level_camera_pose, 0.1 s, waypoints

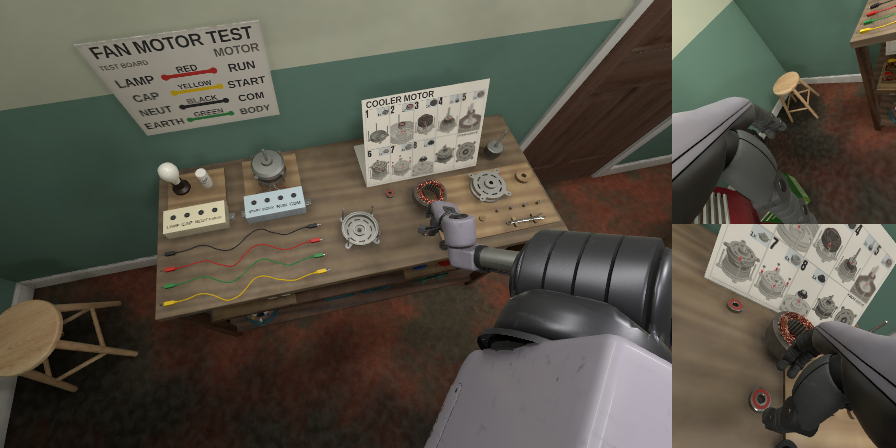R 303 890 416, -1 100 0, 13 0 99, 47, tips 15 16 124, 23 78 126, 5 77 125, -11 41 66, -27 38 60. L -314 755 -351, 0 100 0, 91 0 -42, 96, tips 15 12 123, 26 -105 124, 5 -106 125, -16 -106 122, -40 -102 103. Base. Head -57 65. Camera 953, 0 91 42, 100 0 0
R576722354499600500513500599047t500500500i500500500m500500500r500500500l500500500 L422689162500600500591500458096t500500500i500500500m500500500r500500500l500500500 B500500500 E500500

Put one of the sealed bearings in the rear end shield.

R576722354500600500513500599036t500511499i500495499m500495499r500500497l500500497 L422689162500600500590500457096
